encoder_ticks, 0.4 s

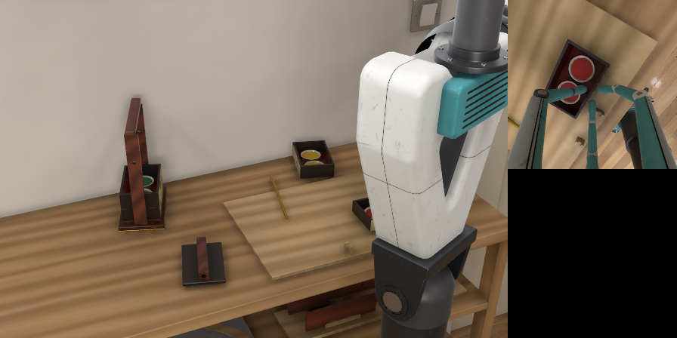R joints 6 92 -43 130 -124 59 76, 270 -373 39, 14 -6 -99, -89 42 -15, 25, tips 0 -19 200, 16 10 200, -16 9 200. Torso joints 500. Base. Camera -394 725 878, 61 -61 -50, -71 -70 -1
2115,3091,1560,3524,632,2717,2909,25,0,-19,200,16,10,200,-16,9,200,500,0,0,2048

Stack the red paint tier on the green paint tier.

2111,3081,1556,3518,621,2715,2910,25,0,-20,200,16,10,199,-16,9,200,500,0,0,2048
